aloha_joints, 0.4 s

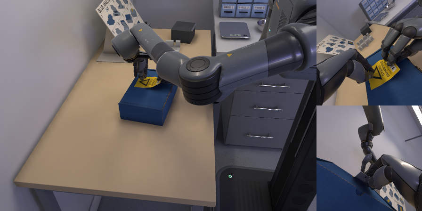R joints -2 17 -53 99 -93 -61 100, 499 -17 109, 86 -10 -50, 50 -7 87, 0, tips 17 41 122, 24 51 124, 6 52 124, -12 45 119. L joints 67 40 -66 88 102 -56 -41, 575 -26 110, -1 -5 -100, 3 100 -5, 0, tips 16 -40 123, 24 -51 125, 6 -50 124, -13 -52 121. Torso joints 677. Base. Camera 348 865 699, 14 -76 -63, -99 -16 -3
[1.168, 0.705, -1.159, 1.534, 1.786, -0.970, -0.722, 0.00, 0.016, -0.040, 0.123, 0.024, -0.051, 0.125, 0.006, -0.050, 0.124, -0.013, -0.052, 0.121, -0.036, 0.290, -0.917, 1.731, -1.618, -1.058, 1.754, 0.00, 0.017, 0.041, 0.122, 0.024, 0.051, 0.124, 0.006, 0.052, 0.124, -0.012, 0.045, 0.119, 0.677, 0.000, 0.000, 0.000]

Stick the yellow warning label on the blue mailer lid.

[1.149, 0.689, -1.167, 1.518, 1.772, -0.956, -0.736, 0.00, 0.017, -0.043, 0.123, 0.024, -0.049, 0.124, 0.006, -0.049, 0.124, -0.013, -0.052, 0.121, -0.036, 0.290, -0.916, 1.730, -1.616, -1.058, 1.755, 0.00, 0.023, 0.066, 0.110, 0.022, 0.033, 0.115, 0.006, 0.040, 0.117, -0.012, 0.043, 0.118, 0.677, 0.000, 0.000, 0.000]
